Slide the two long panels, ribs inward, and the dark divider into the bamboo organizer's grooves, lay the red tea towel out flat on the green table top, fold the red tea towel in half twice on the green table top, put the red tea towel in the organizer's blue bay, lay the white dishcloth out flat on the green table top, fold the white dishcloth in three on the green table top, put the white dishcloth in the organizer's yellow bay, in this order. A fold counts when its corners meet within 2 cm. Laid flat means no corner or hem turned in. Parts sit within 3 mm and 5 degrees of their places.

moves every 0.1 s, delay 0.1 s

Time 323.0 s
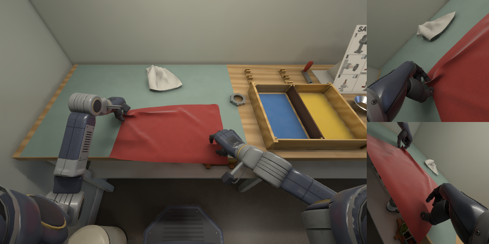C555 R528633315484595527453469582017t515524625i516569625m506543575r490540566l478539559e612593234 L430635353500600500493500400006t515468623i516438624m507456566r490458558l479459553e413619260 E500555

Lt500503501m500500504r500501504l500501503
R500500500 L499500499m500500504l500501503
R500498499 L499498499i500497501r500500502e495497501
R500494499 L499494499i500498501m500500503r500500502l500500502
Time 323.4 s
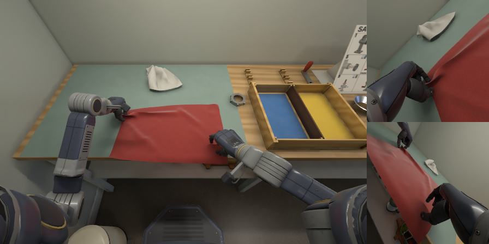C555 R528632315485595527453469583018t515523625i516569625m506543575r490540566l478539559e613593234 L430634353500600500493500400009t515471624i516437625m507457570r490459562l479461557e412619260 E500555

R500490499 L498489498
R500488499t500502499 L499486498t500503500i499497500m500500502r500500502l500500502
R501487499t500503499 L500486499t500506500i500494500m499500502r500500502
R499487499t500503499 L499487500501501500500
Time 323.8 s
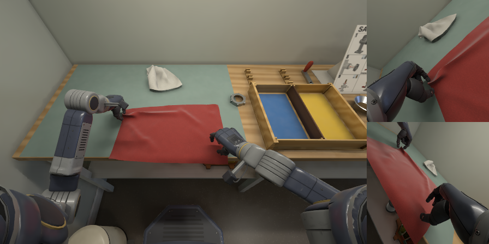C555 R528628315484595527453469583019t515522625i516569625m506543575r490540566l478539559e614591235 L429630353500600500493500400012t515473624i515434625m507457572r490459565l478461559e410617262 E500555

R495488499500499499500 L499489500501502499500t500502500i500497500
R488490499498496497500 L497492498503506498500m500500501
R481492498496493496500e500498543 L495496497506511496500i499501500
R477493497496492495500 L494498498508514494500t500496500i500504500m501500500
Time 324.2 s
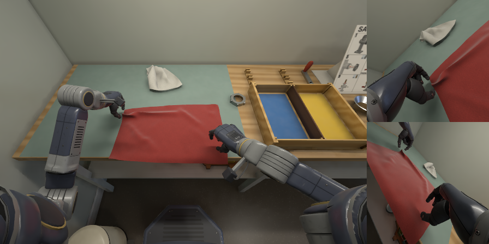C555 R523623314486596523447474581017t515524624i516569625m506543575r490540566l478539559e614591247 L428626353503600505483505402018t515476624i515430625m506457574r490459566l478461559e409617261 E500555

R475494497496492494500 L494499498508514494500t500499500i500501500
R475494497495492494500 L494499497508514494500
R475495497495492495500 L494499497508514495500m499500500
R476495498495492495500 L494499498508514495500
